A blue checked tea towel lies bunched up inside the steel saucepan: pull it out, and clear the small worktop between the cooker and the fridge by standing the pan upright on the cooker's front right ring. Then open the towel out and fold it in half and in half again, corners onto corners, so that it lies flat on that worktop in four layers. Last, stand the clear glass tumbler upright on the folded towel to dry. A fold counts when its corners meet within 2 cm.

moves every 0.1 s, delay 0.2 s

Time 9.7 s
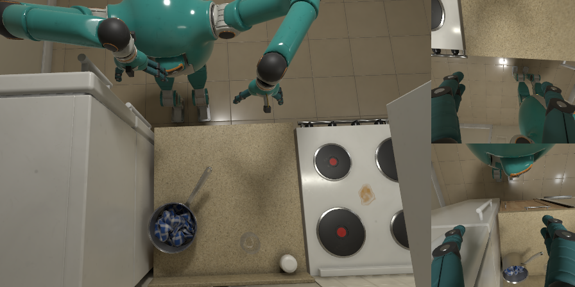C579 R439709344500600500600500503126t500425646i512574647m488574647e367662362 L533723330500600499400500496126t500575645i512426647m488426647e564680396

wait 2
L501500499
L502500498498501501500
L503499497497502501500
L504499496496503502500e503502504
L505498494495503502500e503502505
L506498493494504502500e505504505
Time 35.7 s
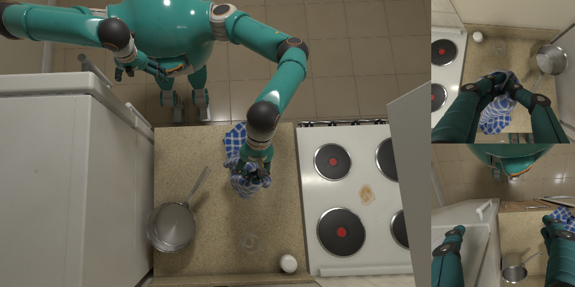C579 R439709344500600500600500503126t500425646i512574647m488574647e367662362 L524707262499586448400497497000t500508645i512496646m488495647e554693354

L498540488501500500500
L498542495502500501500
L498543497502500501500
L497543497502500501500
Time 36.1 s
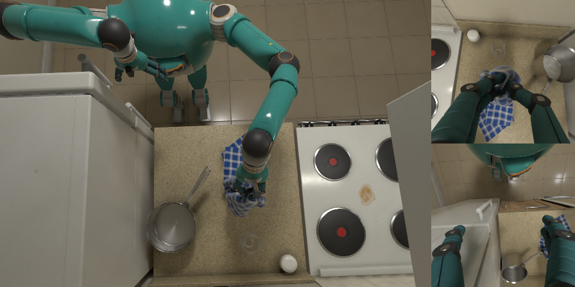C579 R439709344500600500600500503126t500425646i512574647m488574647e367662362 L523722253500587451400498497000t500508645i512496646m488495647e549698346

L497544498502500501500
L498543498502500501500e506514499
L498544498502500501500
L497543497502501501500
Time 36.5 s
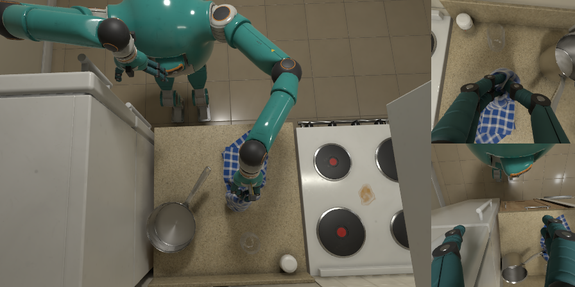C579 R439709344500600500600500503126t500425646i512574647m488574647e367662362 L522742252499589454400497497000t500508645i512496646m488495647e552706345

L497544497503501501500
L498539497502500501500
L498530499501500501500
L499519500501500501500
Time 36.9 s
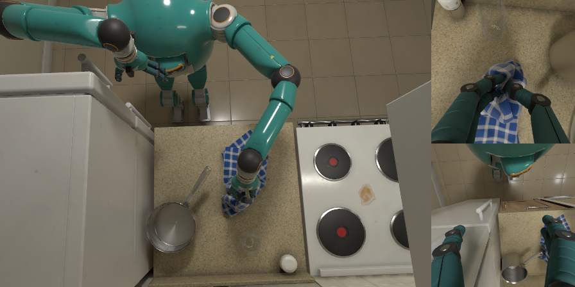C579 R439709344500600500600500503126t500425646i512574647m488574647e367662362 L520763250497590457400496498000t500508645i512496646m488495647e554715343

L500508499
L500503500
hold
hold
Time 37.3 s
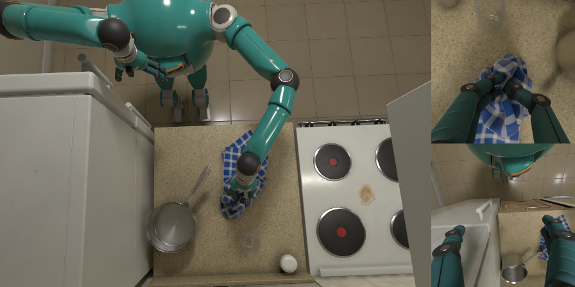C579 R439709344500600500600500503126t500425646i512574647m488574647e367662362 L520768250496591458400495497000t500508645i512496646m488495647e554717343

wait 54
Lm500524486
hold
hold
L500498500
L500488501t500476485i500517490m500519489
L498476503t500494495i500499497m500501496
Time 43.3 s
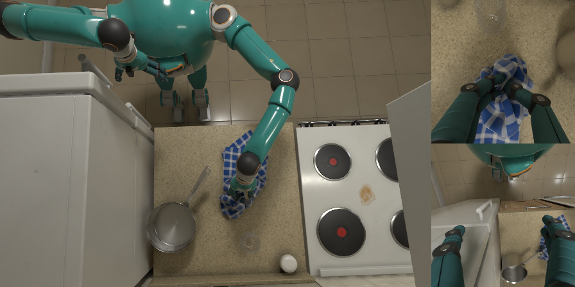C579 R439709344500600500600500503126t500425646i512574647m488574647e367662362 L520768250496591458400495497000t500508645i512496646m488495647e554717343

L494466505t500515500i500481500m500483500
L491462505500499500500t500521501i500478500m500478500
L487471503500494503500t500524502i500477501m500477501
L483485501500489506500t500511500i500488500m500488500
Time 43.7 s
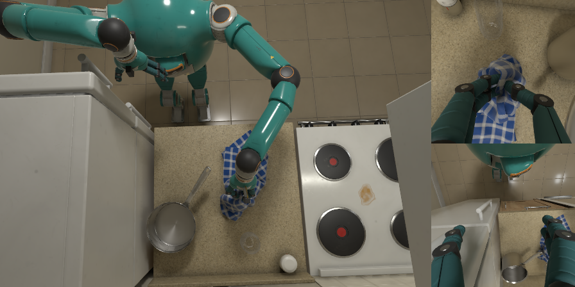C579 R439709344500600500600500503126t500425646i512574647m488574647e367662362 L518756252496590458400495497009t500514644i512487646m488487646e553714343

L479494499500485507500t500503500i500496500m500496500
L477498498500484507500
L475501497499484507500e488495494
L474502497499484508500
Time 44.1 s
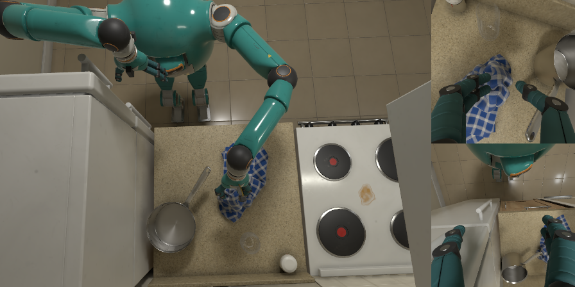C579 R439709344500600500600500503126t500425646i512574647m488574647e367662362 L510750252496590457403486480041t500530645i512471646m488471647e550710342

L474501498500483508500
L474502497500483508500
L475502497499484508500
L475502497499484508500
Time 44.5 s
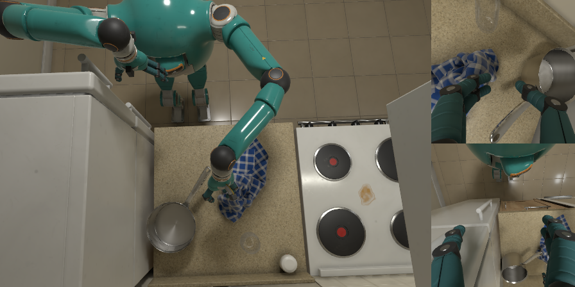C579 R439709344500600500600500503126t500425646i512574647m488574647e367662362 L499750251497589455414475456040t500529646i512472646m488472647e544708339

L474502497499484508500
L473502497499484508500
L474502497499484508500
L474502497500483508500
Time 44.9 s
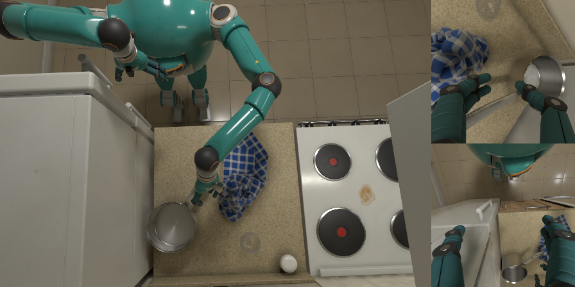C579 R439709344500600500600500503126t500425646i512574647m488574647e367662362 L488751249497588453431464437040t500529646i512472646m488472647e537709335

L474502497500483508500
L474502497499484508500
L475502497499484507500
L474502497499484507500
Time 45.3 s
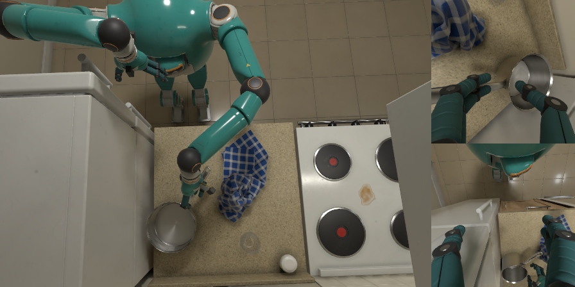C579 R439709344500600500600500503126t500425646i512574647m488574647e367662362 L476752248498588452454457423040t500529646i512472646m488472647e528709332

L474502497499484508500
L475502497500484508500
L475502497500484508500
L476502498499485507500
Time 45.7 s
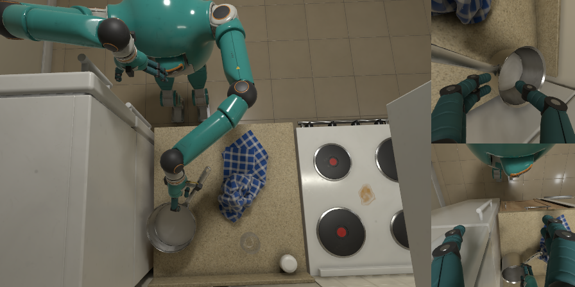C579 R439709344500600500600500503126t500425646i512574647m488574647e367662362 L463753246500587451483452414040t500529646i512472646m488472647e515710329

L482501498499489505500
L489500498499493503500
hold
L499500500500499501500
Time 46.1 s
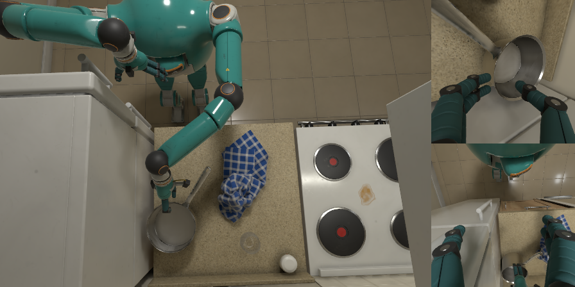C579 R438709344500600500600500503126t500425646i512574647m488574647e367662362 L456754246502587450501450413040t500529646i512472646m488472647e507711328

hold
hold
L500509500
L500518499
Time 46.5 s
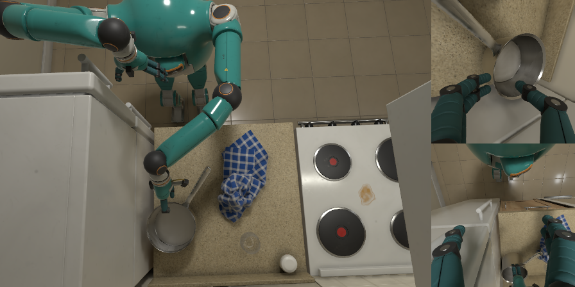C579 R439709344500600500600500503126t500425646i512574647m488574647e367662362 L455754246502587450504450413040t500529646i512472646m488472647e506711328

L500523499
L500523498
L500523498
L500523499
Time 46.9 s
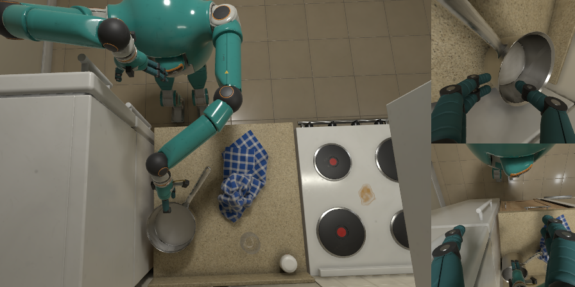C579 R439709344500600500600500503126t500425646i512574647m488574647e367662362 L455761245502587450503450413040t500529646i512472646m488472647e507714327

L500521499
L500518499
L500510500
hold
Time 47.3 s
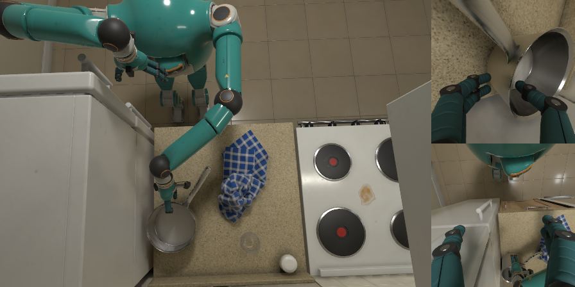C579 R439709344500600500600500503126t500425646i512574647m488574647e367662362 L455772244502587450503450413040t500529646i512472646m488472647e507720326

hold
L500500500
Lt500496500i500504500m500504500
Lt500495500m500505500
Lt500495500i500504500m500505500
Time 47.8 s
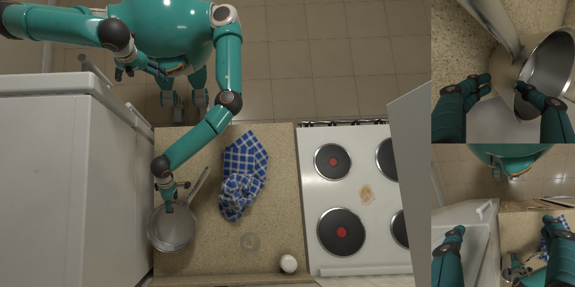C579 R439709344500600500600500503126t500425646i512574647m488574647e367662362 L455772244502587450503450413040t500529646i512472646m488472647e507720326

Lt500495500i500504500m500505500
Lt500495500i500504500m500505500
Lt500495500i500504500m500505500
Lt500495500i500504500m500505500
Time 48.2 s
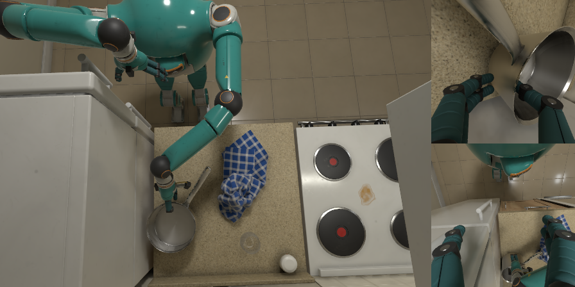C579 R439709344500600500600500503126t500425646i512574647m488574647e367662362 L455772244502587450503450413028t500523645i512477646m488478647e507720326

Lt500495500i500504500m500505500
Lt500495500i500504500m500505500
Lt500495500i500504500m500505500
Lt500495500i500504500m500505500
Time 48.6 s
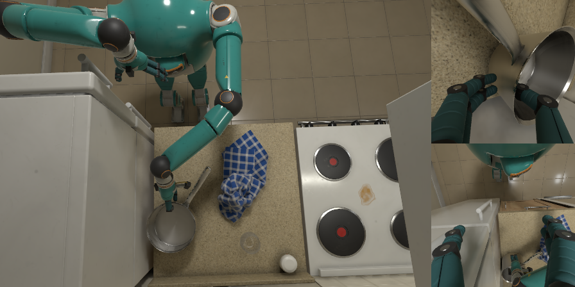C579 R439709344500600500600500503126t500425646i512574647m488574647e367662362 L455772244502587450503450413017t500517645i512482646m488484647e507720326

Lt500495500i500504500m500505500
Lt500495500i500504500m500505500
Lt500500499i500504500m500506500
Lt500501499i500504500m500501499
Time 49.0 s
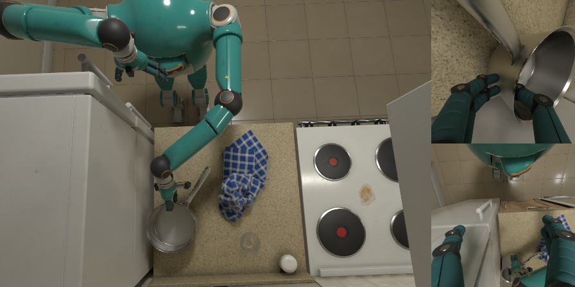C579 R439709344500600500600500503126t500425646i512574647m488574647e367662362 L455772244502587450503450413006t500511646i512486646m488489647e507720326

Li500504500m500500499
Li500504500
Li500499500m500501499
Lt500490496i500507497m500510497
Lt500480490i500515493m500517493
Lt500474485i500522489m500522489
hold
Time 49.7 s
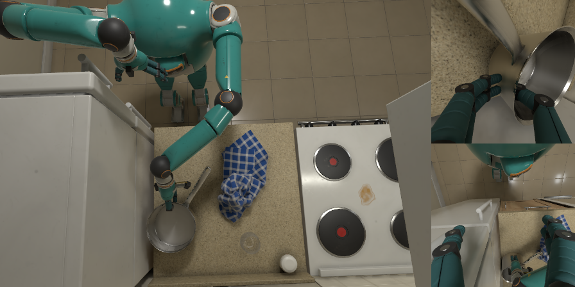C579 R439709344500600500600500503126t500425646i512574647m488574647e367662362 L455772244502587450503450413002t500510644i512491646m488491646e507720326

Li500521489m500522489
hold
hold
hold
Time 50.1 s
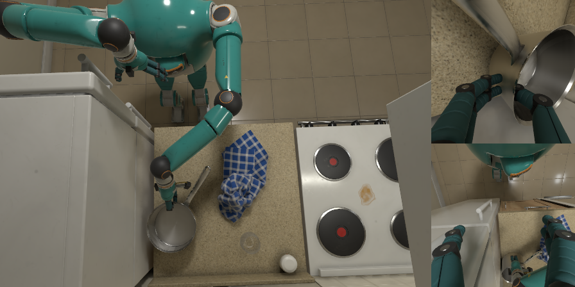C579 R439709344500600500600500503126t500425646i512574647m488574647e367662362 L455773245501587451503451413000t500509644i512492646m488492646e507720326

hold
L500499499
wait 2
L500488500
L501475502
L503462504
L504456507498500499500
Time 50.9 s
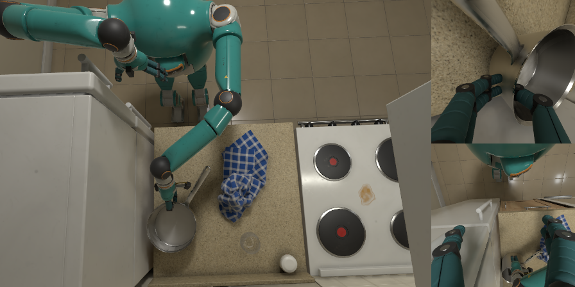C579 R439709344500600500600500503126t500425646i512574647m488574647e367662362 L455772245501588452503452412000t500509644i512492646m488492646e507720326

L506455507
L511458508
L523466513499501500500
L534474517499502500500
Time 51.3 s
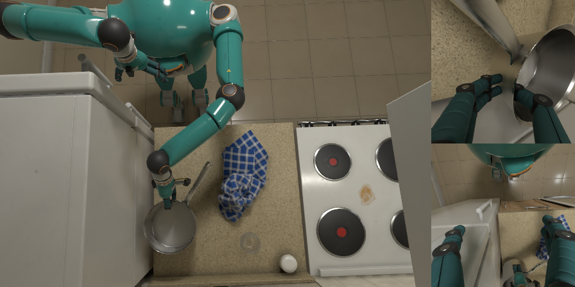C579 R439709344500600500600500503126t500425646i512574647m488574647e367662362 L457754247502587451503451413000t500509644i512492646m488492646e509711328

L543485520499503499500e549488514
L546493521499503499500e553493518
L547496522499503500500e552497520
L547498522499503500500e549498523
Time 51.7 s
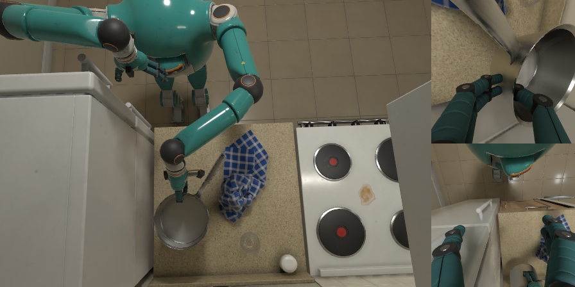C579 R439709344500600500600500503126t500425646i512574647m488574647e367662362 L471743254500587451501451413000t500509644i512492646m488492646e525704332

L548497521499503500500
L548497521499503500500
L547496521499503500500
L547497521499502499500
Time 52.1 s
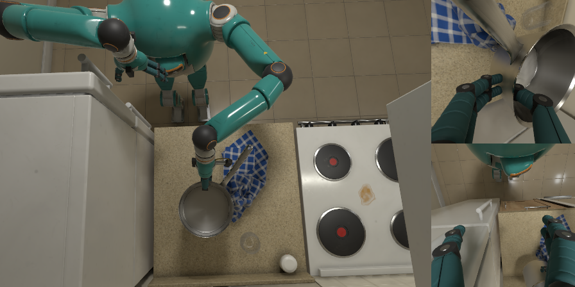C579 R439709344500600500600500503126t500425646i512574647m488574647e367662362 L492742263498587451497451413000t500509644i512492646m488492646e547704342

L546497521499502499500
L547497521499503500500
L548497520499503500500
L548499519499503500500
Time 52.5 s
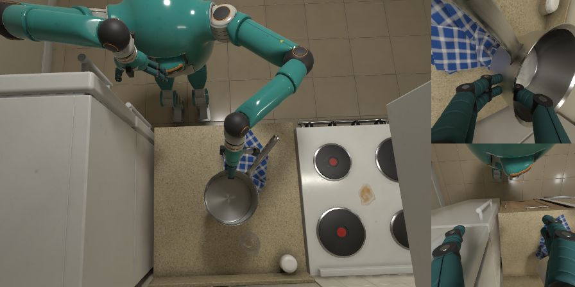C579 R439709344500600500600500503126t500425646i512574647m488574647e367662362 L512742272496587451494451413000t500509644i512492646m488492646e563705356

L547499518499503499500
L548500518499502499500e518500538
L549500516499502500500e515500536
L549501516499502500500e512501533
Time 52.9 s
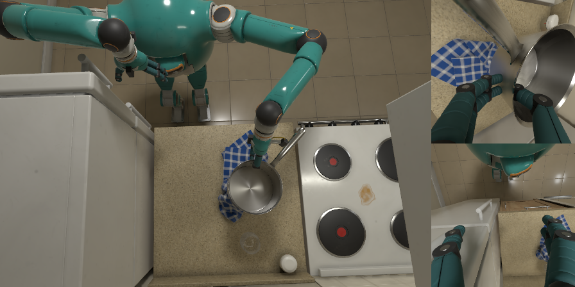C579 R439709344500600500600500503126t500425646i512574647m488574647e367662362 L534742281494587451489451414000t500509644i512492646m488492646e575707372

L549503515498503500500
L550504514
L549503513498502499500
L549503514498503499500
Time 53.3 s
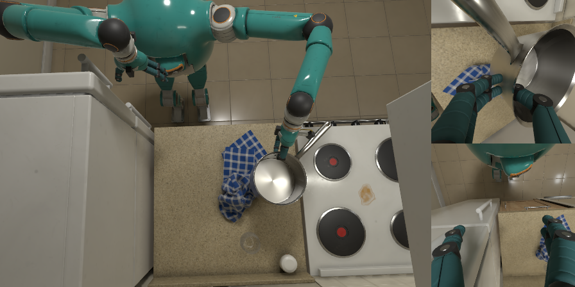C579 R439709344500600500600500503126t500425646i512574647m488574647e367662362 L556744287491587451486451414000t500509644i512492646m488492646e580707387

L549503514
L549503514499502500500
L549504514499503500500
L550504513
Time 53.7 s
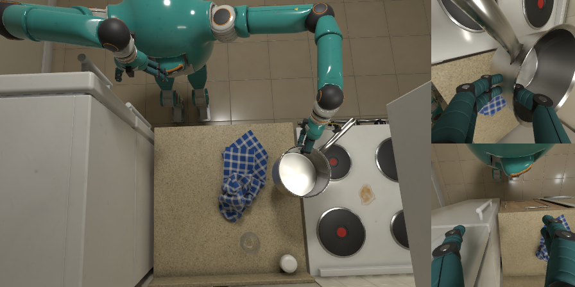C579 R439709344500600500600500503126t500425646i512574647m488574647e367662362 L578746293490587451483450415000t500509644i512492646m488492646e582708396

L550503513498502499500
L549503514498503499500
L548504514
L547506513499502500500
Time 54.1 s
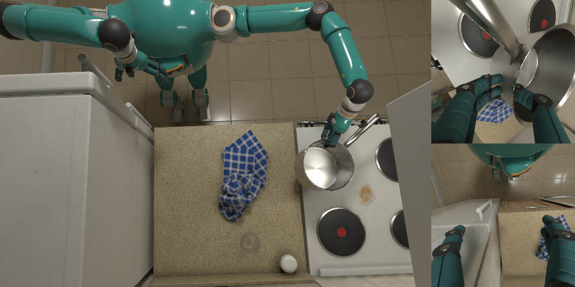C579 R439709344500600500600500503126t500425646i512574647m488574647e367662362 L600749299488587452480450416000t500509644i512492646m488492646e583709398

L539511510499502500500
L527517507
L515521505i500521488
L506523503
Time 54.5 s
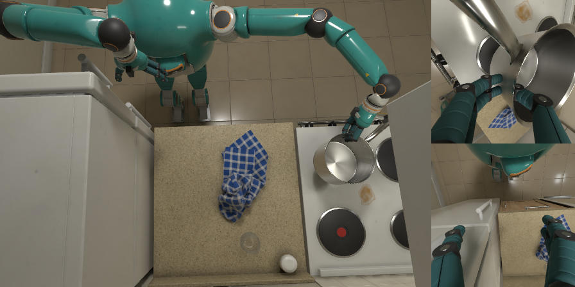C579 R439709344500600500600500503126t500425646i512574647m488574647e367662362 L620753305486587452477450416000t500509644i512492646m488492646e583712392

L502522501
L500519501
L499510501
L500501501
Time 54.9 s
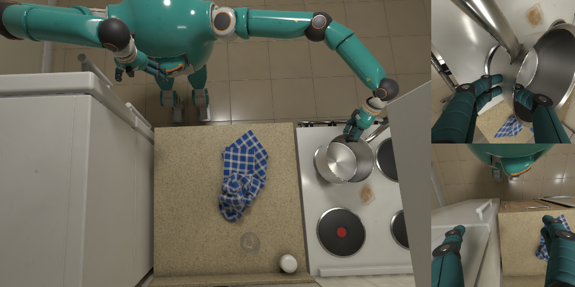C579 R439709344500600500600500503126t500425646i512574647m488574647e367662362 L624763306486587452477450416000t500509644i512492646m488492646e583714391

hold
hold
L500498500498501500500
L500500502
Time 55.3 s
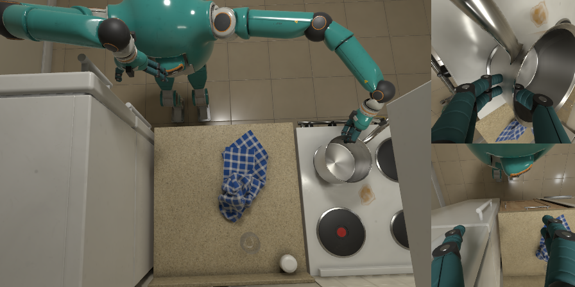C579 R439709344500600500600500503126t500425646i512574647m488574647e367662362 L624766306487587452477450416000t500509644i512493646m488492646e583714391

L499501503
L499502504
L500502503
L501502502
